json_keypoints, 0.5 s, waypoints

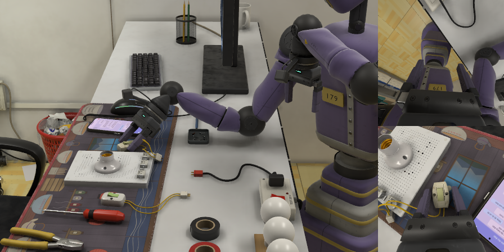R 467 -409 20, 75 -16 -64, -21 -98 0, 43. L 243 -22 193, -2 0 -100, 0 -100 0, 68. Camera 1357 788 784, -61 -66 -43, -73 68 -1
{"right": {"points": [377.0, -390.0, 96.6, 473.5, -378.6, 19.5, 460.3, -440.1, 19.5]}, "left": {"points": [245.7, -22.4, 313.5, 243.2, -66.3, 193.4, 243.3, 21.7, 193.5]}}

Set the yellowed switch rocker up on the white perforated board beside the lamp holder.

{"right": {"points": [377.6, -390.3, 107.9, 469.5, -399.8, 30.7, 465.3, -419.4, 30.7]}, "left": {"points": [245.8, -22.3, 313.4, 243.3, -66.2, 193.4, 243.3, 21.8, 193.5]}}
